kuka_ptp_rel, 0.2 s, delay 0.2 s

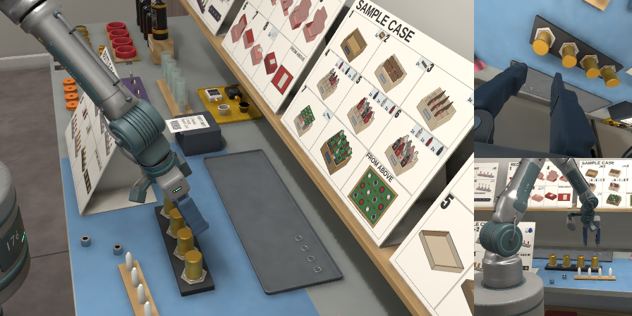R joints 15 27 111 33 30 -73, 594 -85 153, 33 19 -92, -50 87 0, 45. Torso joints 167. Base. Camera 713 -993 881, -2 84 -54, 100 4 2

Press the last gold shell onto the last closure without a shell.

; hold
